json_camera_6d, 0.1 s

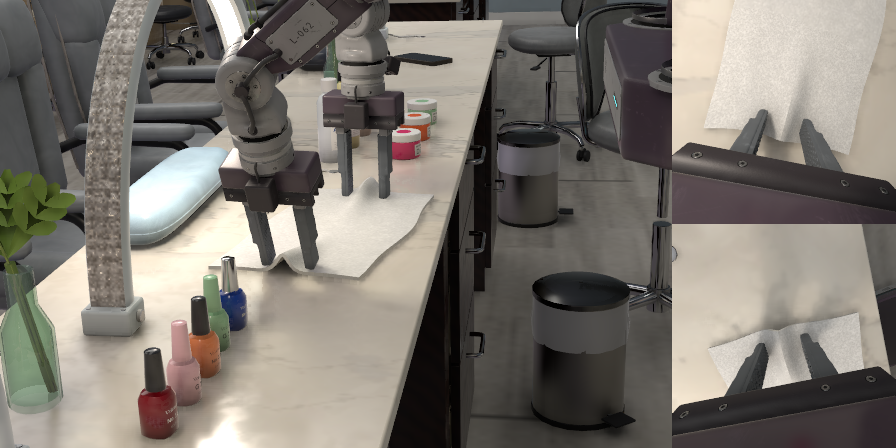R 45 -54 1674, 4 95 31, 94 7 -32, 46. L -58 39 1391, 15 79 60, 95 7 -32, 46. Camera 476, -4 -95 -30
{"right": {"position": [0.045, -0.054, 1.674], "rotation": [0.328, -0.304, 0.895, 0.944, 0.070, -0.322], "gripper": 0.046}, "left": {"position": [-0.058, 0.039, 1.391], "rotation": [0.292, -0.610, 0.737, 0.945, 0.066, -0.320], "gripper": 0.046}}

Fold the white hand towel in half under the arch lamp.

{"right": {"position": [0.044, -0.051, 1.675], "rotation": [0.328, -0.304, 0.895, 0.944, 0.066, -0.323], "gripper": 0.040}, "left": {"position": [-0.058, 0.041, 1.392], "rotation": [0.292, -0.609, 0.738, 0.945, 0.064, -0.321], "gripper": 0.040}}
